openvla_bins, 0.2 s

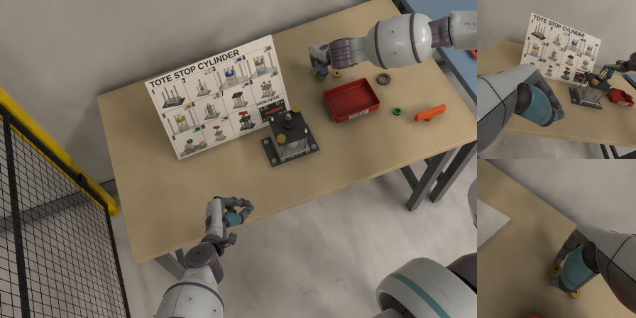R 288 -308 1609, 12 45 89, -32 -83 46, 9, tips 22 37 153, 23 79 154, 9 54 88. L 20 136 1289, 71 -13 69, 55 71 -44, 0, tips 25 -49 153, 25 -64 155, 9 -56 79. Base. Camera 1350, -12 -45 -89

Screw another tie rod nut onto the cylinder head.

127 125 123 128 128 128 0 128 128 128 128 128 128 128 128 126 128 128 128 128 128 128 0 128 128 128 128 128 128 128 128 128 128 128 128
